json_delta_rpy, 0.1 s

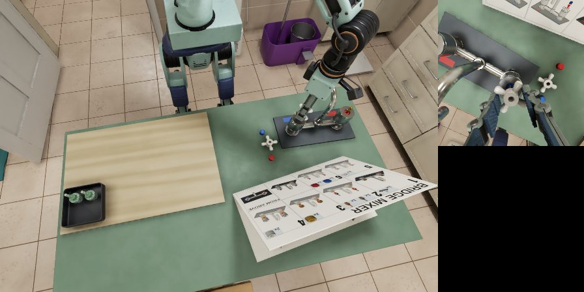R 480 275 1032, 0 0 -100, 68 -73 0, 39. Base. Camera 804 -71 1639, -39 8 -92, 20 98 1

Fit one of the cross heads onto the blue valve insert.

{"arm": {"position": {"x": 0.2, "y": 0.0, "z": -8.6}, "grip": 0.22}}
